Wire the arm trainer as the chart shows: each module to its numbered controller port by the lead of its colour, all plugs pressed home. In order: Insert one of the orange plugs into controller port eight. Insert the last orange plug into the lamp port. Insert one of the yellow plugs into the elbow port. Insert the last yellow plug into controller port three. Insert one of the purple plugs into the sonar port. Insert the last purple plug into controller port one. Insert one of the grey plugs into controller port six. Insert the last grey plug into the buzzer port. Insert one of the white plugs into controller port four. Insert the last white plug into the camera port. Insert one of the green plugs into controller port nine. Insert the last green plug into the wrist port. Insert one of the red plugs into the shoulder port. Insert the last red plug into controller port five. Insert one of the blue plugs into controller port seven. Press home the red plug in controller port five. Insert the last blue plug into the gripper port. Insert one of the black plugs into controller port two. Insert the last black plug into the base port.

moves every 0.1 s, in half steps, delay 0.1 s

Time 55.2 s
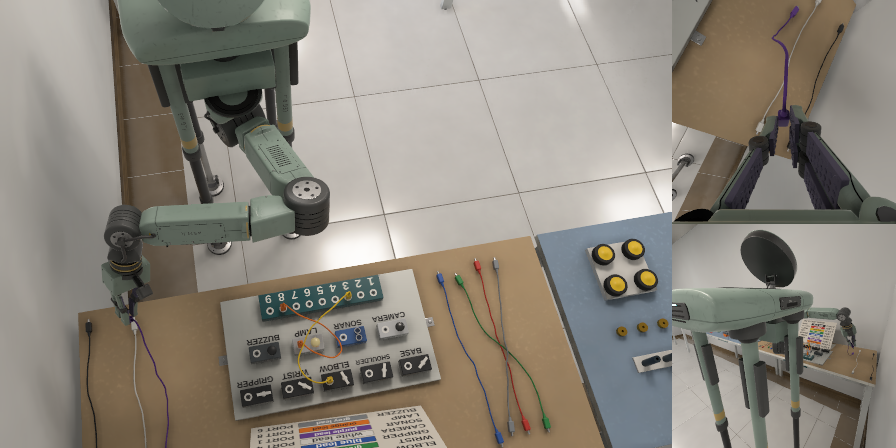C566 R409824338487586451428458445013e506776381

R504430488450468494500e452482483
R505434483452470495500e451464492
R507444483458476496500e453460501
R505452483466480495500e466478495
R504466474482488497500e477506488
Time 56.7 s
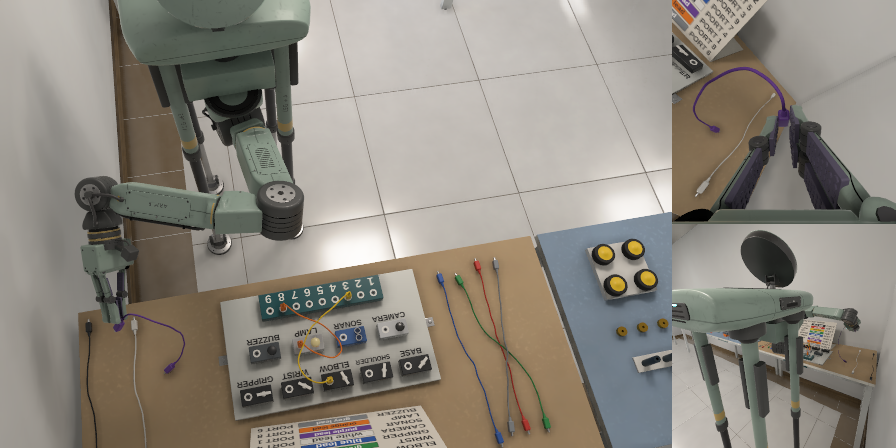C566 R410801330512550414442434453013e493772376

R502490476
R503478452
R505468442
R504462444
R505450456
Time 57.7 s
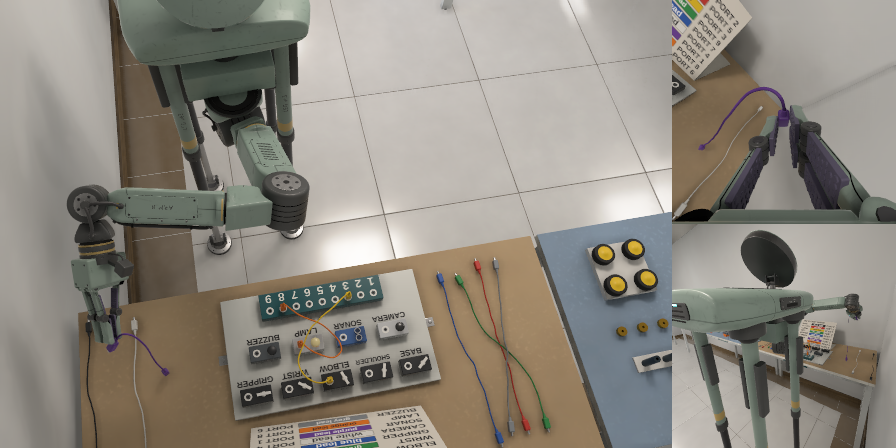C566 R416780317512550415442434453013e496767380

R597426543
R604428546
R609432545
R610438545
R615450544
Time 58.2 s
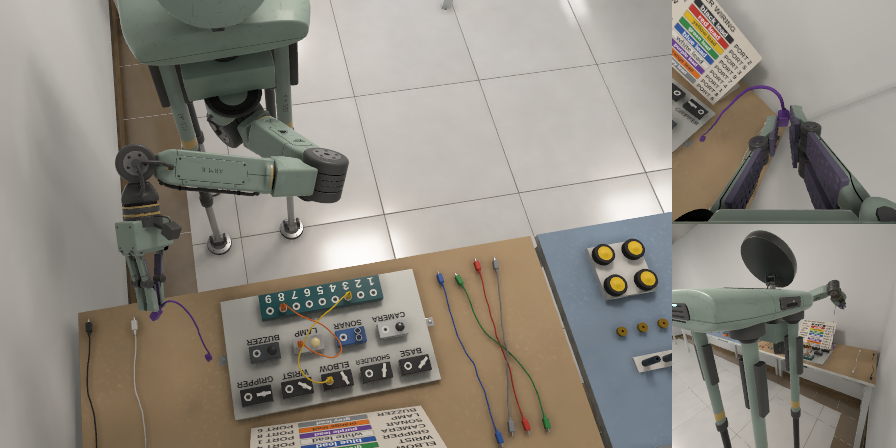C566 R441760328512550414442433454013e516764395

R621460543e572534557
R626472539e570544559
R630482536e575534590
R632488536e574534602
R630488538e562530609
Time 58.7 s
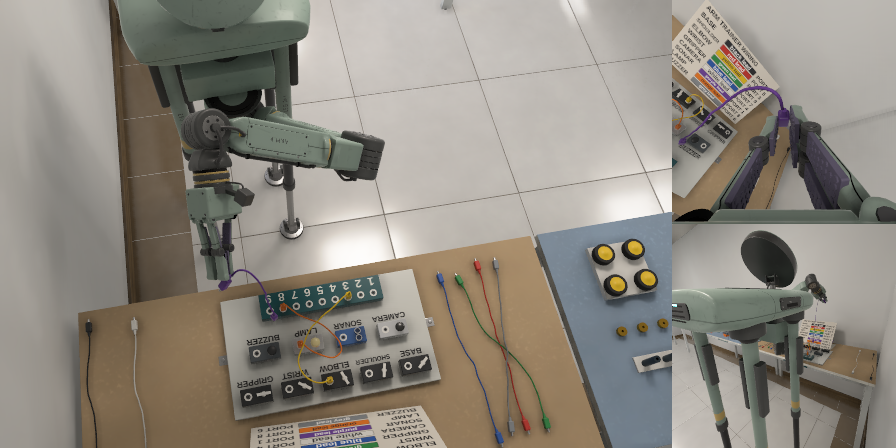C566 R473751339512550414442433453013e536773413

R630490536e551538601
R630492534e541552579
R635498531e533562562
R634504524e526562553
R634510520
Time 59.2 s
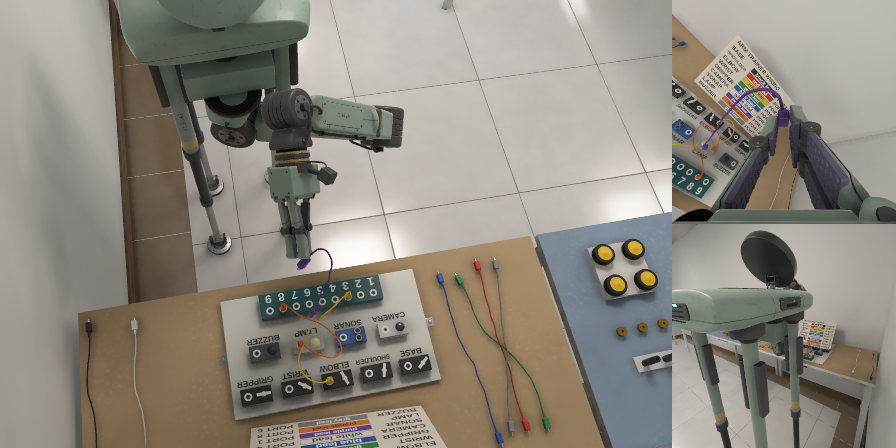C566 R508748348512550414442433453013e549785436

R635514518
R637514517
R635516514
R633518514e505536521
R631520514
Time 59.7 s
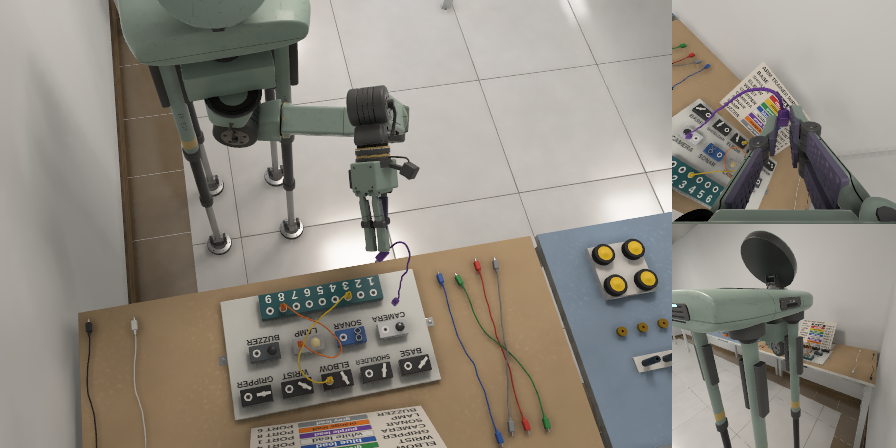C566 R544752353512550414442433453013e553799448

R628528509
R624536507
R617548500
R612558495
R610564492
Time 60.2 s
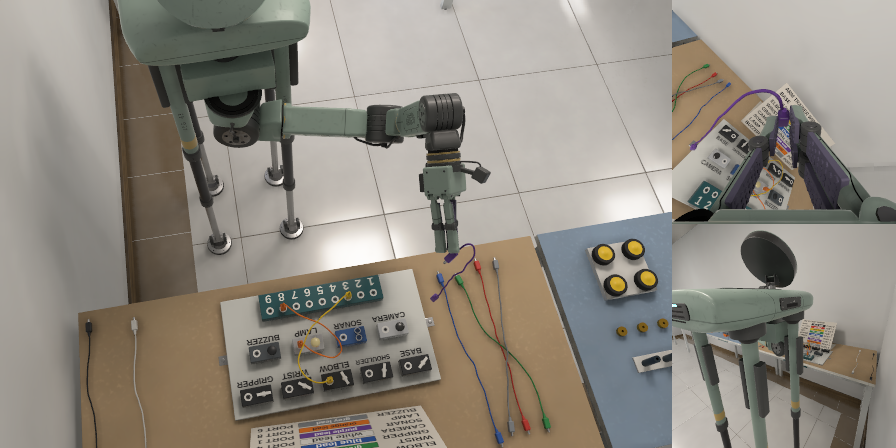C566 R578760355512550414442433453013e554807452

R604566492
R595570490
R582574490e498530488
R558582491500500498500e495544491
R526584492501500496500e494556501
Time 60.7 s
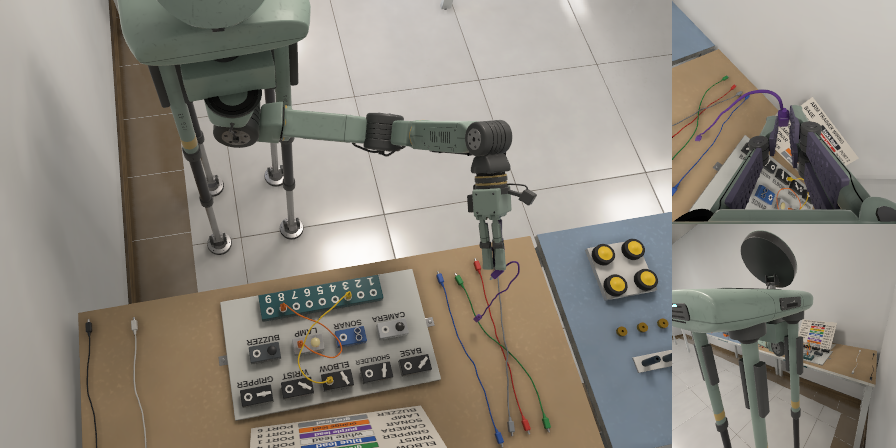C566 R605779353512550414442433453013e553814450

R483584495503504492500
R448580498506508489500
R419572500511512483500
R401566501511516479500
R392560502513518480500
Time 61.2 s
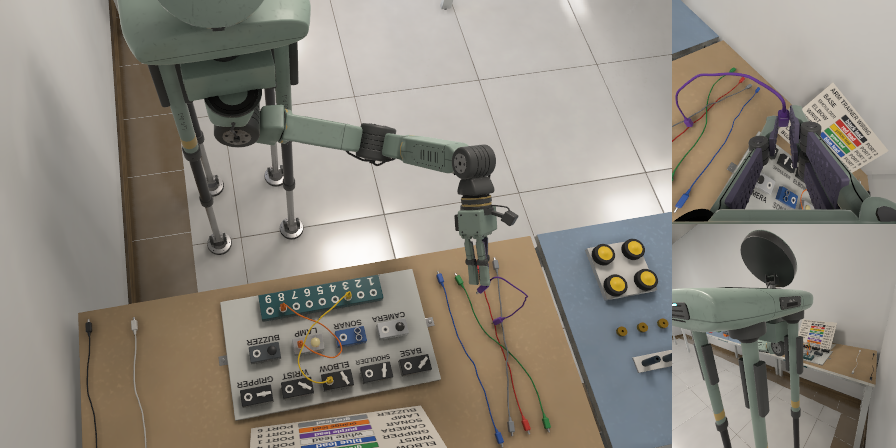C566 R599800352512552415434441454013e550832454

R391558502513518480500
R391558502513518478500
R388558503513520478500
R390556504513520478500
R391558502513518478500
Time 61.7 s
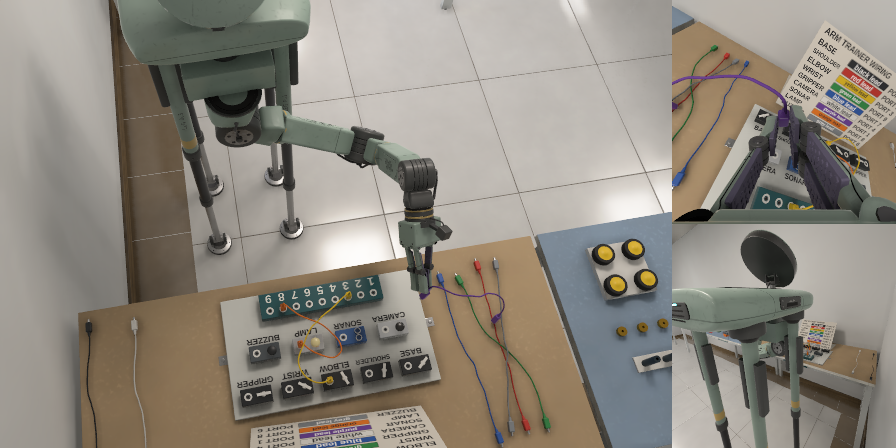C566 R570816353512558420417461460013e544847461

R393558500513518478500e480538501
R393560496513518478500
R403564485513518478500
R413570475512518477500
R433574462511516481500
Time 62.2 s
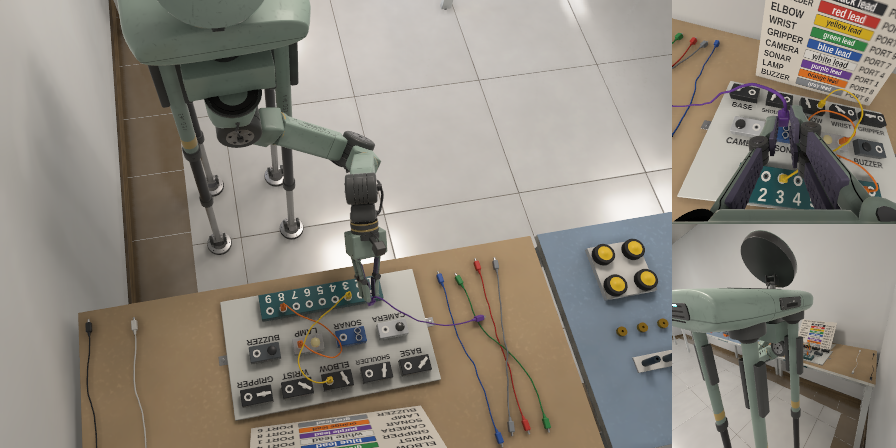C566 R542832352513564425405485471013e539857461

R451574452508512485500
R473562453505508491500
R488548462503504494500
R495530477503502496500
R498516490500502498500
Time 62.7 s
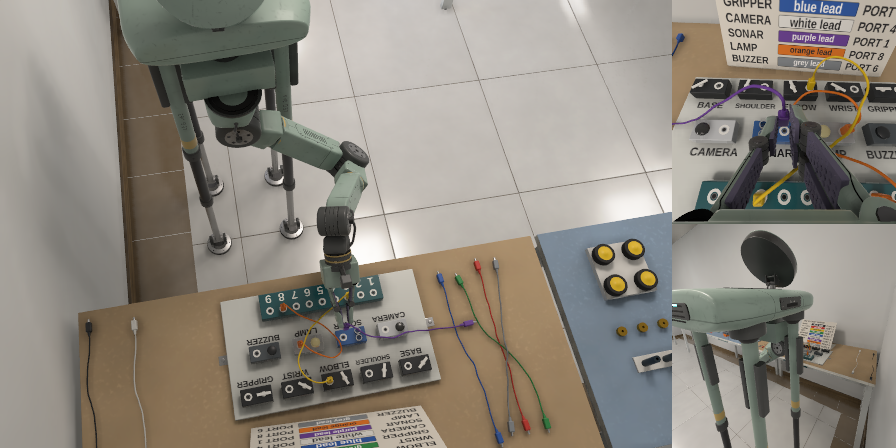C566 R530849341514568428402498480013e535863456

hold
hold
hold
hold
R502524500500500502500e493520503
R502548498
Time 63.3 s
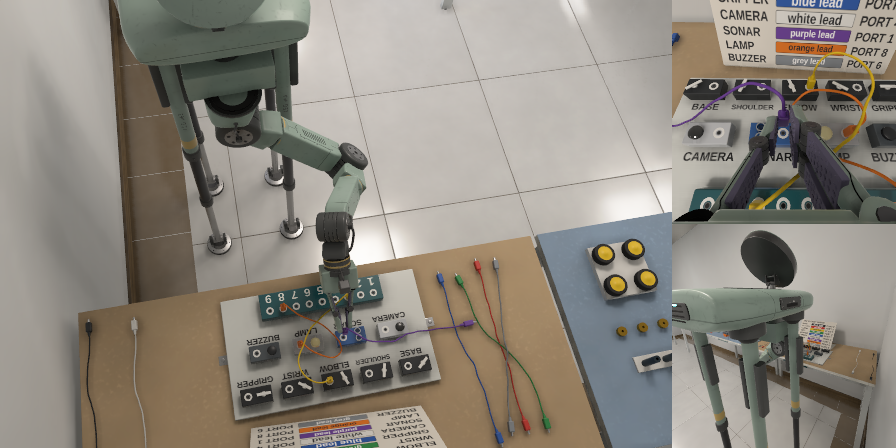C566 R530851340514568428402499481013e534864456

R500548498500500502500
R500530500
R500524502
R500520500
R500518500502500500500
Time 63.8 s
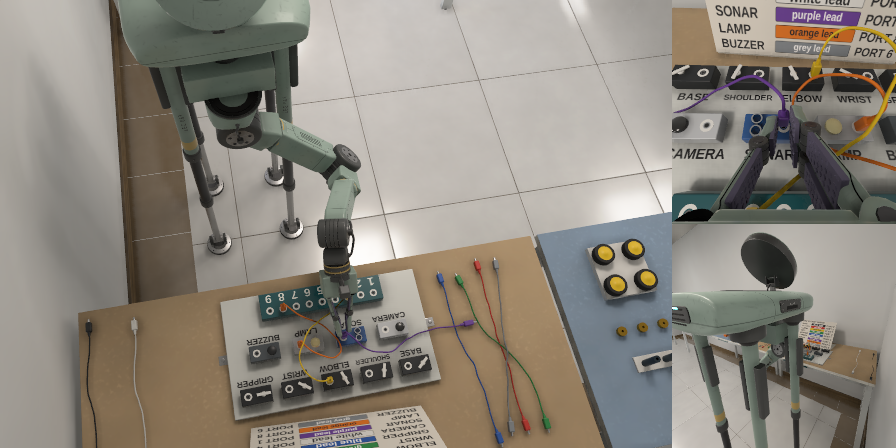C566 R530861340513568428402498481013e529871458

R500518500
R500522498504500503500
R500524498
R500524498506500501500
hold
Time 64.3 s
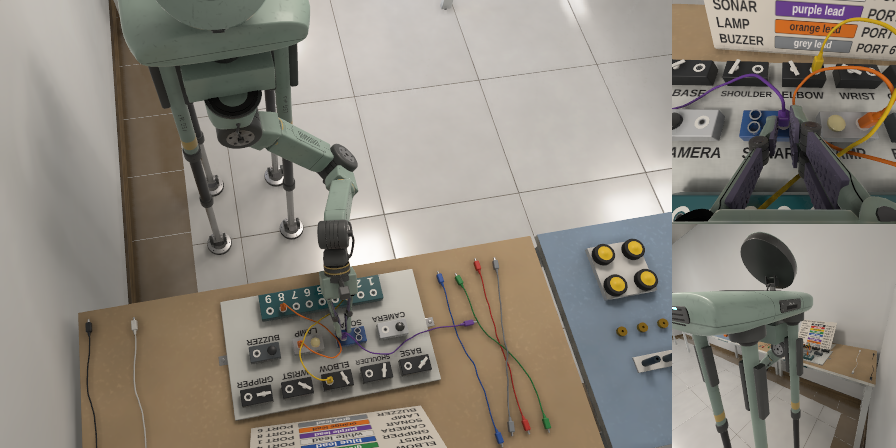C566 R530864340512568427402497481013e527873459

hold
hold
R500506498502500500500
R500500500500500500510
R500498500500500500507
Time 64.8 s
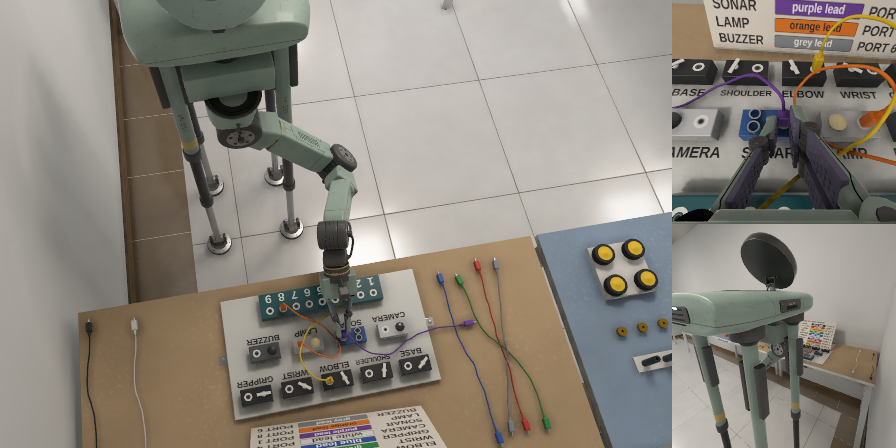C566 R530864340513567427402498481013e527873460

hold
R500498500
R499496504
R497478520502500500500
R494456538506500501500
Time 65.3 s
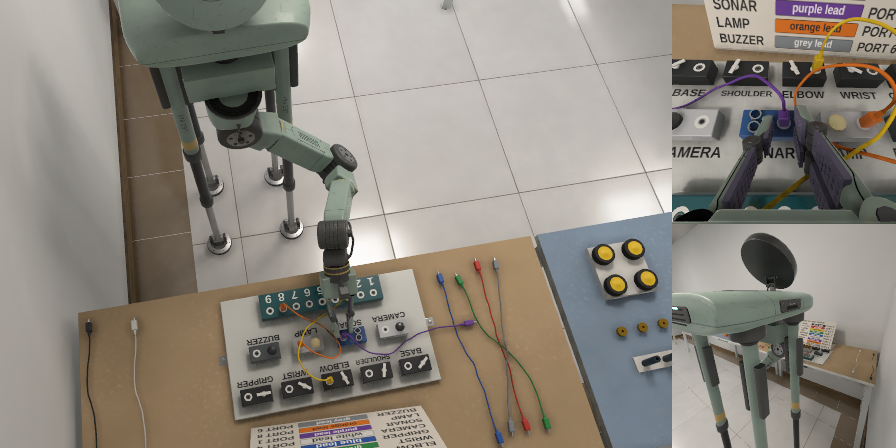C566 R530863340513567427402498481023e527873460

R496436550510504498500
R500426553515510494500
R511424548522516489500
R524428540529522484500
R543442523534530479500
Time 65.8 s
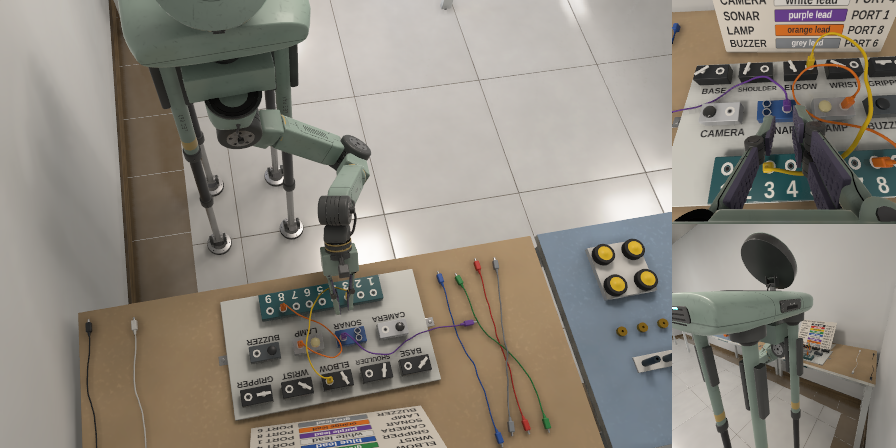C566 R530847352512574434401504487020e538859461

R559460509536536475500e556374490
R578480496538538473500e546376493
R591496488539538471510
R595506484538538473500
R594510482536536473500
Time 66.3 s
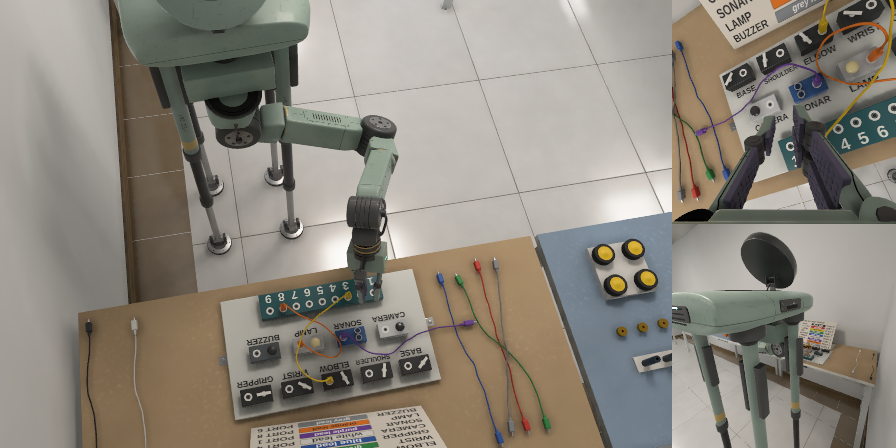C566 R548839354513590458406525523020e551829457

R598508482537538471500
R600508481537538471500
R598510480537536471500
R596510480537536471500
R596510480537538471500
